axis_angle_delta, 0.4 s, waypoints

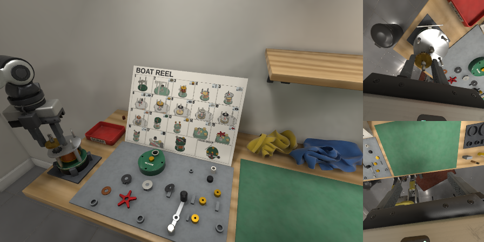R 370 -330 363, 0 0 -100, 0 -100 0, 110. L 416 475 135, 0 0 -100, 43 -90 0, 39. Base. Head 13 36. Camera 125 20 482, 79 18 -58, 23 -97 0

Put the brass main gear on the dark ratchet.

right position: 0.0 0.0 0.0
left position: 0.0 0.0 -2.2; rotation: -0.06 -1.00 0.00 0.1; gripper: 2.9
base: 0.0 0.0 0.0
